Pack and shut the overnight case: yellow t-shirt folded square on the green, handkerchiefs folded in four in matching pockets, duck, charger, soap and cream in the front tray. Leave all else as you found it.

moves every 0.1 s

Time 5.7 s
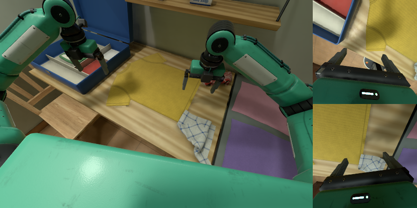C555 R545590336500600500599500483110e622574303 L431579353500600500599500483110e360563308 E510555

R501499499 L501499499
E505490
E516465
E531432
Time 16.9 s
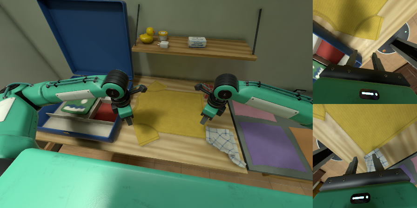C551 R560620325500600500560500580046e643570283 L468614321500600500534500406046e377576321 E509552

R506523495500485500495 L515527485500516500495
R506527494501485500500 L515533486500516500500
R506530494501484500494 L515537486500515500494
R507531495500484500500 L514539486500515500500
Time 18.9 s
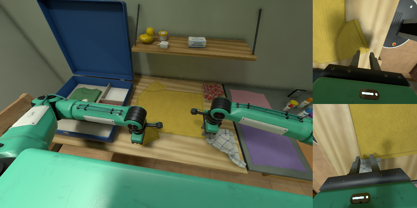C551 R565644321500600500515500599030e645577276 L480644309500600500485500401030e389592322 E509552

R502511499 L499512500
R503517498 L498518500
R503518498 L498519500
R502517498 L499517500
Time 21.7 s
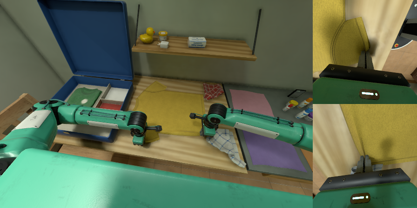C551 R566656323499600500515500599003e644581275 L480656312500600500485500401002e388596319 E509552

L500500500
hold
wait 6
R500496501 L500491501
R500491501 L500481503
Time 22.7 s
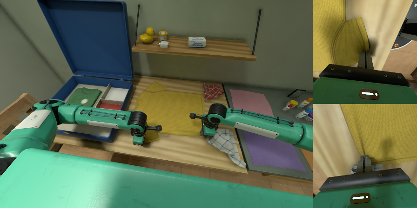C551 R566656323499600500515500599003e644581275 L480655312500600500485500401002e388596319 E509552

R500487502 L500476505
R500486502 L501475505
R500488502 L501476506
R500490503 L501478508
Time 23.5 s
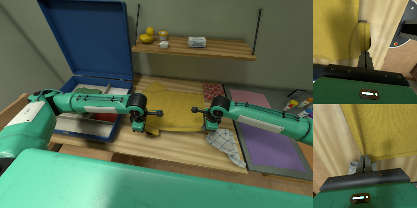C551 R567647326499600500515500599003e645578276 L481636321500600500485500401002e389587325 E509552

R501495506 L503486519
R501495506 L503487519
R501496506 L503488519
R500496506 L503489521
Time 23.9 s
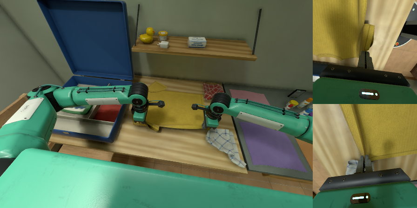C551 R568646329499600500515500599003e644577278 L483631330500600500485500401002e390583327 E509552

R500496505 L504491522
R500496506 L504492523
R500498506 L503494523
R501499506 L503497523e505494505
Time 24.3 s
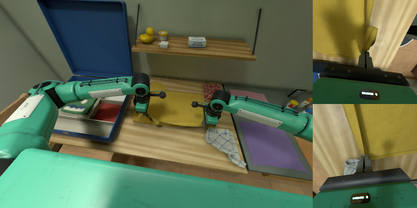C551 R568645332499600500515500599003e643577279 L484628340500600500485500401002e392581329 E509552

R501499507 L503500525e507493506
R502499508 L504501525e508497505
R502500508 L504501525
R501500508 L503501524
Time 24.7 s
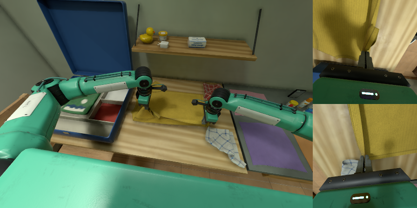C551 R569645335499600500515500599003e643577280 L486628349500600499485499401002e396579331 E509552

R501499507 L503501522
R501499506 L503501517
L502500510
hold
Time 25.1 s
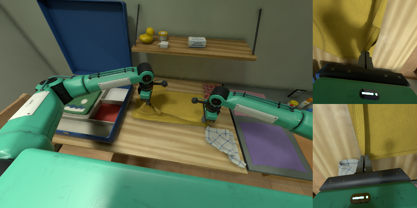C551 R569645338499600500515500599003e642577281 L487629358500600500485500401002e398579333 E509552

hold
hold
hold
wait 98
R499499500 L500500500
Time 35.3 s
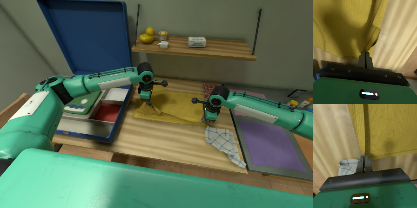C551 R569645338499600500515500599003e642577281 L487629359500600500485500401002e398579333 E509552

R500501502 L500504506
R500503505 L501508512
R500504506 L501510516
R500504506 L501511518
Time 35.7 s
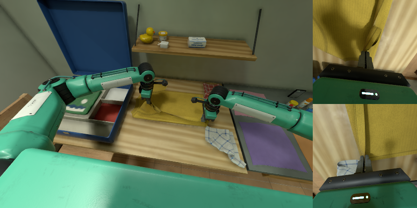C551 R569646340499600500515500599003e641577282 L488632363500600500485500401002e400580333 E509552

R501503506 L501512517
R501503506e496499506 L501513516
R500503506 L502513516
R500504506 L501513517
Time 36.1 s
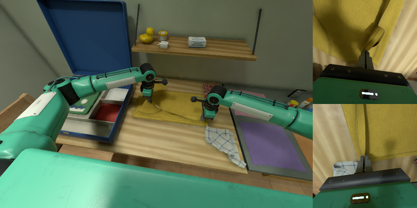C551 R570648343500600500515500599003e640577284 L489637370500600500485500401002e403582334 E509552

R501505505 L501515516
R501505505 L502518514
R501505505 L502519513
R501505504 L501519514
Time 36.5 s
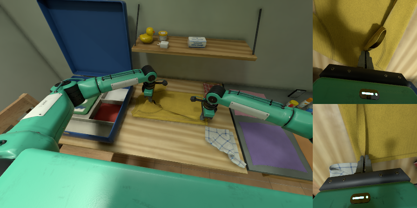C551 R570651346499600500515500599003e639578285 L490646378500600500485500401002e407584334 E509552

R500505504 L502517512
R500503503 L502514508e509502502
R500501501 L501507504
hold
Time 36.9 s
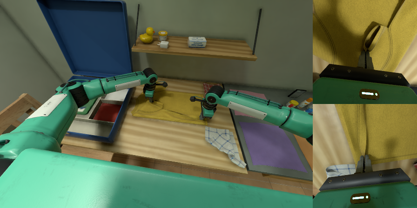C551 R570652347499600500515500599003e638579285 L490652382500600500485500401002e410586335 E509552

hold
R499499499 L499499499
hold
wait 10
R500499502500500500515 L500499502500500500515
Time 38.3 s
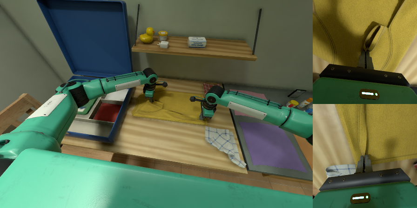C551 R570652347499600500515500599003e638579285 L490652382500600500485500401002e410586335 E509552

R500500505500500500519 L501499504500500500521
R500500508 L501500506
R501499508500500499511 L501501507500500500511
R501499507 L500500507
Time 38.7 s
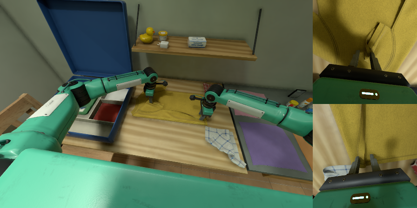C551 R571653350500600500515500599033e637579287 L491652385500600500485500401034e412586336 E509552

R500499506500500500512 L500500506500500500511
R500499506 L501500505
R501499505 L501500503
L500499502
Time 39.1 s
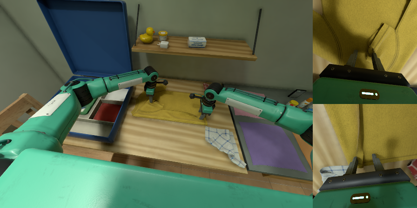C551 R571653353500600500515500599045e635580288 L491653387500600499485499401045e414585336 E509552

R500499500
hold
hold
hold
R500500503 L499499502
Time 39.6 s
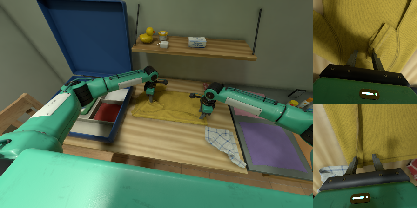C551 R571653353500600500515500599045e635580288 L491652388500600500485499401045e414585336 E509552

R501500506 L500499505
R501499508 L501500508
R501499509 L501501509
R501499510 L500500508
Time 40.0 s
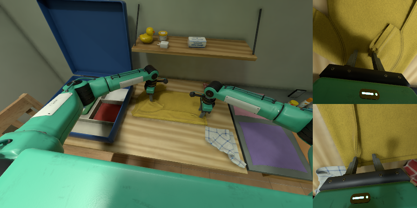C551 R572653357500600500515500599045e634580290 L492653391500600499485499401045e417585337 E509552

R501499510 L500499508
R501499510 L500499509
R501499510 L501499508
R501499510 L501499508
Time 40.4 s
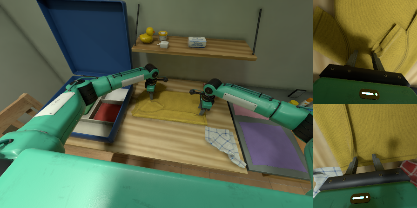C551 R572653361500600500515500599045e632580292 L492653394500600499485499401045e420585337 E509552

R502499511 L502498508
R502497512 L501496508
R502494513 L501494508
R501489514e493493510 L501492507
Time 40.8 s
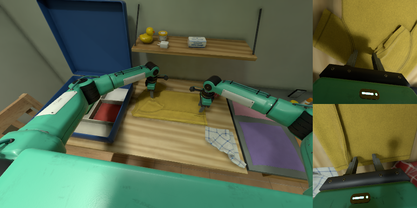C551 R573652367500600500515500599045e629580295 L493652399500600499485499401045e423584338 E509552

R501486513 L501490506
R502485512 L500490505
R501488510 L501491504
R500492506 L501494502
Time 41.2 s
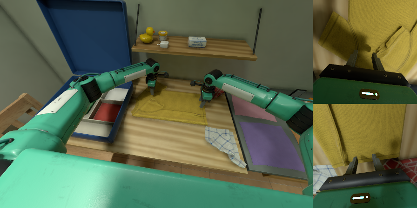C551 R574647372500600500515500599045e628576298 L493649401500600499485499401045e424582339 E509552

hold
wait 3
L499500499
hold
L499499498
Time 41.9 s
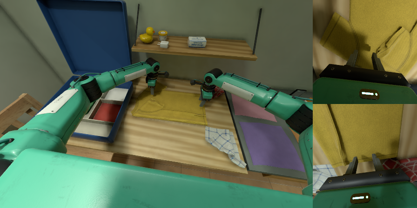C551 R574646373500600500515500599045e627576298 L493648402500600499485499401045e425582339 E509552

hold
L499499499
hold
hold
R499498499 L500498499
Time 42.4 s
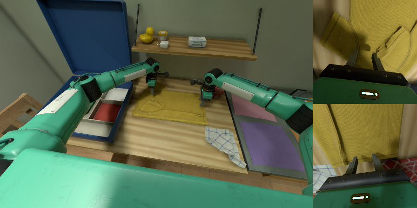C551 R574646373500600500515500599045e627576298 L493648402500600499485499401045e424582339 E509552

Re499504502 Le501502502
Re500508502 Le500505502
Re500510501 Le500509502
R500497500e500509502 Le500509502
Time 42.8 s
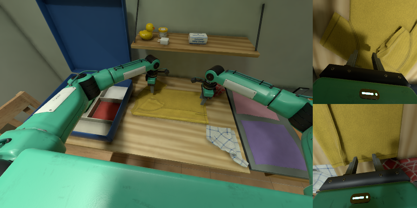C551 R574641373500600500515500599045e628573298 L493642402500600500485500401045e424578340 E509552

Re500511502 Le500510502
Re500512502 Le500511502
Re500512502 Le501512502
Re500512502 Le501512502
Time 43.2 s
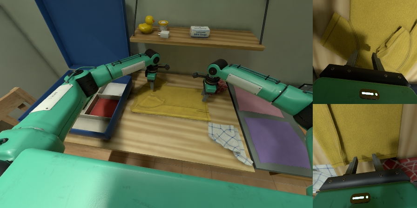C551 R574632373500600500515500599045e629569298 L493634402500600500485500401045e422574341 E509552

Re500512502 Le501511502
R499499499e499511502 L499499499e501510502
Re499509502 Le502508501
Re499507502 Le502507501
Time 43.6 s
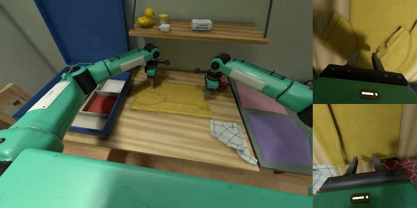C551 R574625373500600500515500599045e630567298 L493627402500600500485500401045e422572342 E509552

R500500499 L499500499
hold
hold
hold
hold
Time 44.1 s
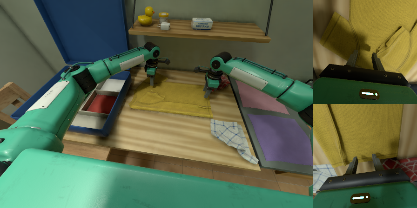C551 R574624373500600500515500599045e630566298 L493626402500600500485500401045e422571342 E509552

B501500500
B509500499
B521500499
B531500499
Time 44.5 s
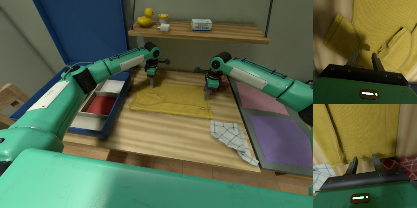C551 R574624374500600500515500599045e630566302 L493625402500600500485500401045e422572345 E509552

B532500499
B526500499
B514500500
hold
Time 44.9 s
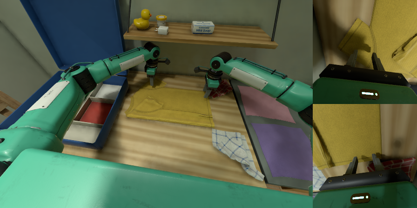C551 R574625373500600499515501599045e630566297 L493626401500600499485499401045e421571340 E509552

hold
hold
hold
hold
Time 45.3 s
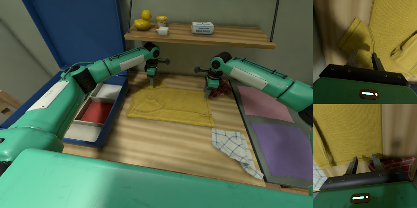C551 R574624374500600500515500599045e630566299 L493626402500600500485500401045e422571342 E509552

hold
hold
hold
hold
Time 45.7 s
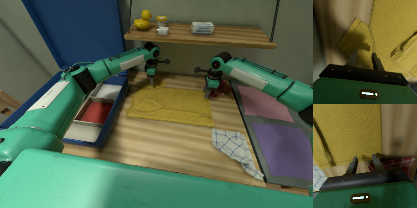C551 R574624373500600500515500599045e630566299 L493626402500600500485500401045e422571342 E509552

R502502505500500500494 L501501508500500500495
R504504511500500500489 L503502517500500500490
R506505515 L505503523
R507504515500500500495 L506503525501500500494
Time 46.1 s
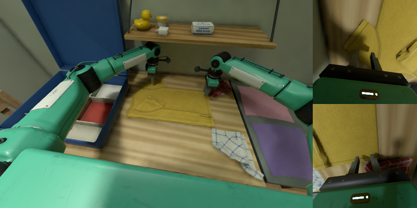C551 R576626378500600500515501599034e628567300 L495627408500600499485499401035e428571343 E509552

R506504514 L505503524
R506504513501500500496 L504502521501500500496
R504505510 L503503516
R503506507 L502504510
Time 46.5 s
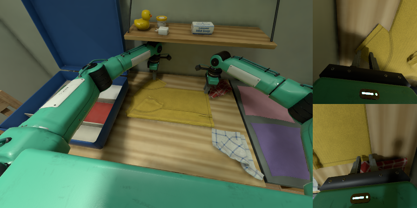C551 R579628384499600500515500599025e625568302 L497629418500600499485499401025e440569344 E509552

R502507504 L501505506
R501507502 L499506503
R501508501 L500508501
R501508500 L500508500
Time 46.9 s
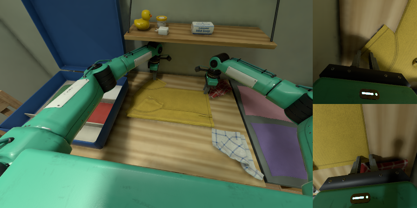C551 R580632385499600500515500599025e624569303 L497632420500600500485500401025e444570343 E509552

R500508500 L499507500
R500506500 L499506500
hold
R499503499
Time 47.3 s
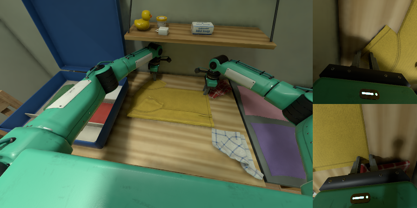C551 R580634386499600500515500599025e623571304 L497634421500600500485500401025e445571344 E509552

hold
hold
R499502498500500499494 L499502499500500500496
R499502497500500499490 L499502498500500500490
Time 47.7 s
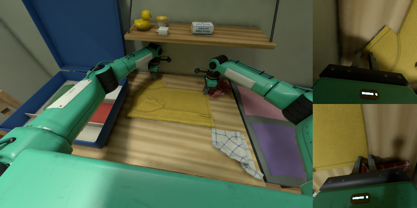C551 R580634386500600500515500599016e623571304 L497634421500600500485500401025e445571344 E509552

R499502497500500500500 L499502497500499500490
R499502497500500500497 L498502496500499500490
R499502496 L498502495500500500492
R499502496500500500496 L498502495500500500493
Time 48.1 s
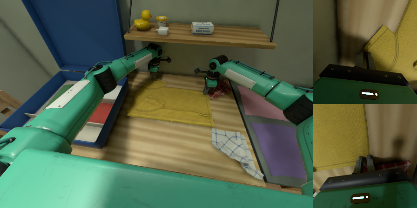C551 R580634385500600500515500599008e624570303 L497634420500600500485500401007e443571343 E509552

R499502496 L498502496
R499502496500500500497 L499502496500500500497
R499503496 L499502496
R500503496500500500505 L499502496499500500505
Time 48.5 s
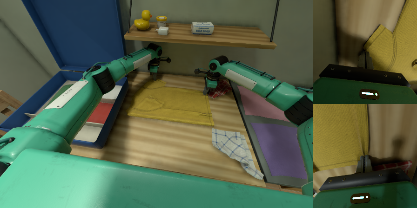C551 R579634384500600501515499599002e625571302 L497634419500600501485501401002e441572343 E509552

hold
hold
R500503498499500500495 L499502498500500500495
hold
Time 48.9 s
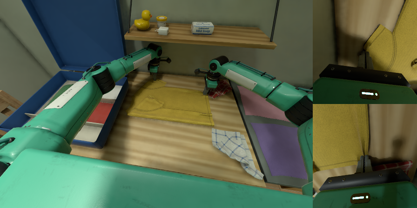C551 R579634384500600500515500599002e625571302 L497634419500600500485500401002e441572343 E509552

hold
hold
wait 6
R500499497505500499500 L499497496505500499500
R500495497510500498500e513497490 L499491495511500499500e471500499
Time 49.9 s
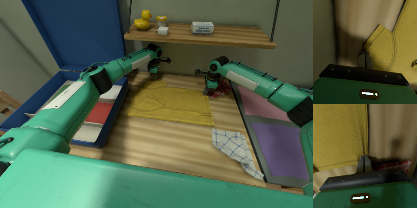C551 R579634383500600503515497599002e626571301 L497634418501600503485503401002e438572343 E509552

R500492497513500498500e515496488 L498486494513500498500e468497499
R500489497514500498500 L499483493513500497500
R499490497513500498500 L499483492513500497500
R499492497513500498500 L499484492513500498500
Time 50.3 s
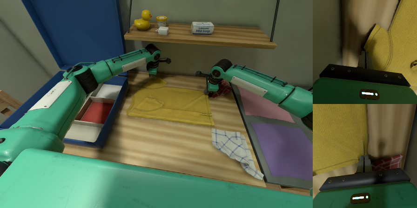C551 R579630382504597525515475596002e633569295 L497627415504597525486526404002e423571342 E509552

R499493497513500498500 L498485490512500498500
R499492495513500498500 L498485487512500498500
R498492493513500498500 L496485484513500498500
R498493492513500498500 L496486483513500498500
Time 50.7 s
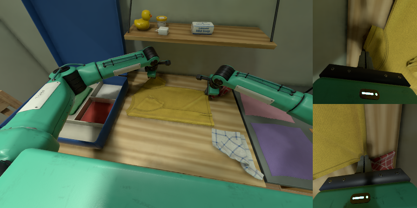C551 R579627380507590543513457589002e638569289 L496620409506590543487544411002e412571340 E509552

R497495493512500499500 L496487482511500498500
R498495494510500499500 L497488481510500499500
R499496494508500499500 L498487480508500499500
R500496493507500499500 L497486480506500499500
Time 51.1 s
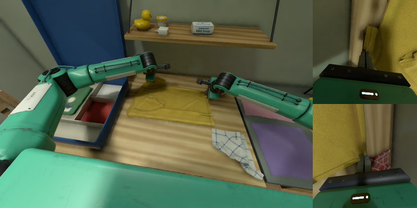C551 R578625378508583555513444582002e641571284 L495615401508583555488556418002e404571337 E509552

R499496493506500499500 L497486479506500499500
R499496493506500499500 L496486477506500499500e488496496
R499496493506500499500 L495488476506500499500e489496496
R499496492506500499500 L495491476506500499500
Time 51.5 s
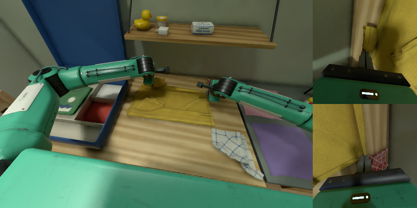C551 R578624375509578562512437577002e644572281 L493610392509577563489563423002e398569335 E509552

R498497492505500499500 L496495475505500499500
R498499493504500499500 L496498476504500500500
R499499493503500499500 L496501476
R499500493e502498498 L495503476501500500500
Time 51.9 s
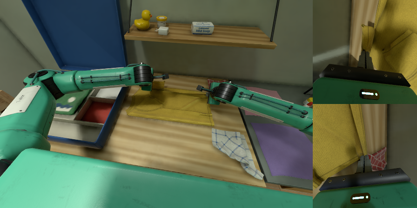C551 R578624372510574566511433573002e645573279 L491609382510574566489567426002e394571333 E509552

R498500493 L495504476
R498500492 L494505475
R498501492 L494506476
R498501492 L495507477
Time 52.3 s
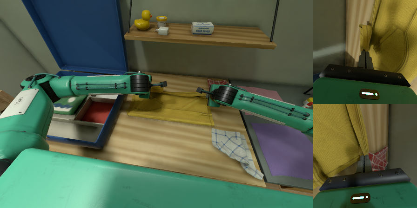C551 R577624369510574566511433573002e646572278 L489612371510574566489567427002e391573331 E509552

R499502492 L496510477
R499502492 L496512479
R499503492 L496515479e497507496
R499504493 L496517480
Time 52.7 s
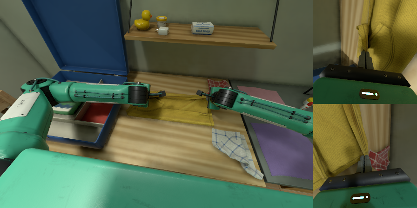C551 R577626366510574566511433573002e646573276 L487618362510574566489567427002e389576329 E509552

R499504494 L497517481
R498504494 L498515484
L499508491
hold
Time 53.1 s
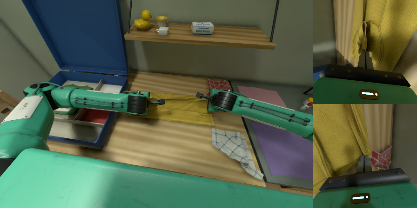C551 R576628364510574566511433573002e646574275 L487623357510574566489567427002e389580327 E509552

hold
hold
hold
L500499500
R500499499
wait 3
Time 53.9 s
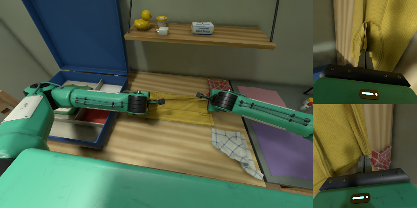C551 R577627364510574566511433573002e647574275 L487623358510574566489567426002e389580328 E509552

hold
hold
hold
hold
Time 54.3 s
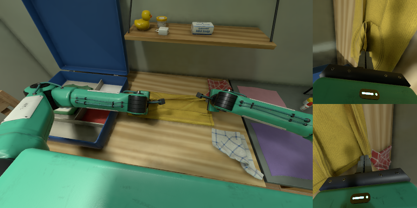C551 R577628364510574566511433573002e647574275 L487623358510574566489567426002e389580328 E509552

hold
hold
hold
hold
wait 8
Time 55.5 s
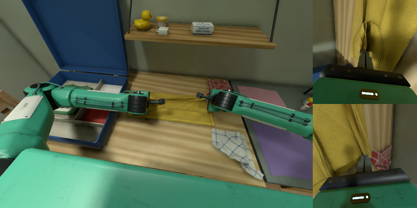C551 R577628364510574566511433573002e647574275 L487623358510574566489567426002e389580328 E509552

hold
hold
hold
hold
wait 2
